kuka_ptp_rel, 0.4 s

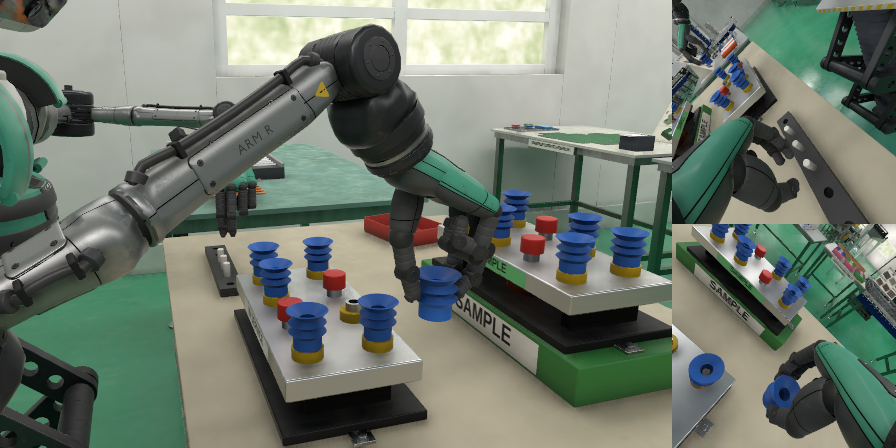R joints 36 73 -6 112 74 -80 15, 497 -366 176, -1 1 -100, 99 16 -1, 28, tips 17 24 124, 23 66 126, 6 68 126, -10 43 56, -22 42 51. L joints 76 81 -71 110 125 -75 -75, 395 261 77, 0 -6 -100, 13 99 -6, 24, tips 15 -27 124, 24 -66 125, 7 -66 125, -10 -40 66, -22 -40 58. Torso joints 229. Base. Camera 244 -836 373, 31 92 -26, 95 -32 0

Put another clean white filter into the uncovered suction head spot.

R: PTP_REL {A1 -0.07, A2 0.03, A3 0.06, A4 0.01, A5 0.03, A6 0.03, A7 -0.01}
R: GRIP(12.7)
L: PTP_REL {A1 -3.26, A2 -0.20, A3 -1.46, A4 1.40, A5 -1.11, A6 1.61, A7 -4.16}
L: GRIP(24.1)
